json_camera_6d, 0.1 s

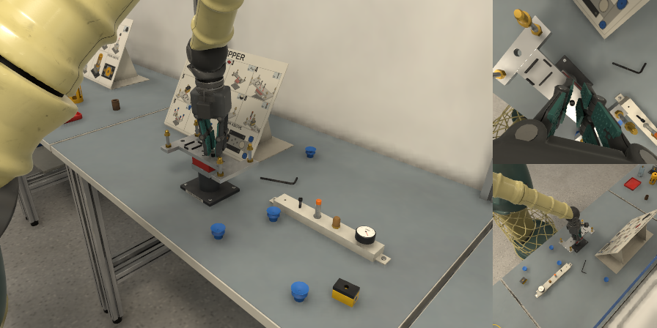R -76 -46 1010, 3 84 54, 96 13 -26, 16. Camera 576, -1 -87 -48
{"arm": {"position": [-0.076, -0.046, 1.010], "rotation": [0.295, -0.524, 0.799, 0.955, 0.134, -0.264], "gripper": 0.016}}

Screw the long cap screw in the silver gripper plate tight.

{"arm": {"position": [-0.082, -0.045, 1.011], "rotation": [-0.060, -0.541, 0.839, 0.998, -0.034, 0.049], "gripper": 0.016}}
